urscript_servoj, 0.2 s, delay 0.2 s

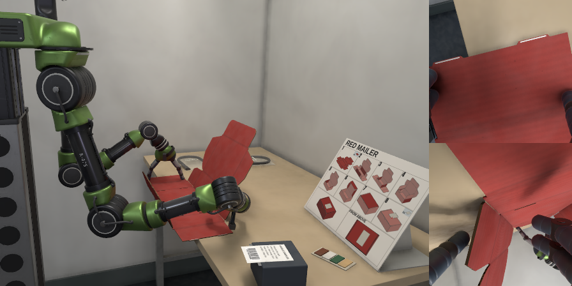R joints 23 9 101 51 -82 -162, 541 -206 43, -1 85 -53, -97 12 21, 66, tips 0 -42 146, 12 41 146, -12 41 147. L joints 1 -8 131 3 -83 157, 446 246 17, 5 20 -98, 95 -31 -2, 126, tips 0 75 145, 12 -74 147, -12 -74 146. Torso joints 516. Base. Camera 104 -1275 553, 34 91 -24, 94 -35 2
servoj([0.3950, 0.1544, 1.7666, 0.8862, -1.4322, -2.8303]) # right
rq_move(122) # right
set_thumb([0.000, -0.042, 0.146]) # right
set_index([0.012, 0.041, 0.146]) # right
set_middle([-0.012, 0.041, 0.147]) # right
servoj([0.0119, -0.1478, 2.2940, 0.0534, -1.4453, 2.7479]) # left
rq_move(0) # left
set_thumb([0.000, 0.075, 0.145]) # left
set_index([0.012, -0.074, 0.147]) # left
set_middle([-0.012, -0.074, 0.146]) # left
set_torso([0.516])
set_base([0.000, 0.000, 0.0000])

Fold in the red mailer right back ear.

servoj([0.3989, 0.1405, 1.7899, 0.8850, -1.4426, -2.8302]) # right
rq_move(121) # right
servoj([0.0099, -0.1651, 2.2702, 0.0449, -1.4029, 2.7587]) # left
rq_move(19) # left
set_thumb([0.000, 0.064, 0.149]) # left
set_index([0.012, -0.073, 0.147]) # left
set_middle([-0.012, -0.047, 0.153]) # left
set_torso([0.515])
